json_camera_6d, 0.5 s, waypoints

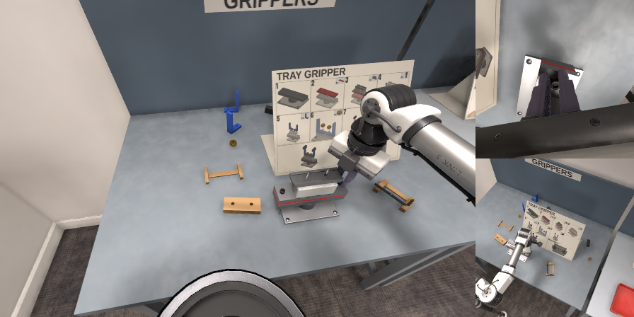R 267 55 551, 0 67 74, 62 58 -53, 12. Base. Camera 527, 0 -68 -74
{"arm": {"position": [0.267, 0.055, 0.551], "rotation": [0.786, -0.455, 0.418, 0.618, 0.582, -0.529], "gripper": 0.012}, "base": [0.000, 0.000, 0.000]}

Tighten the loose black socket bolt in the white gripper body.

{"arm": {"position": [0.268, 0.058, 0.550], "rotation": [0.981, -0.142, 0.130, 0.193, 0.726, -0.660], "gripper": 0.000}, "base": [0.000, 0.000, 0.000]}
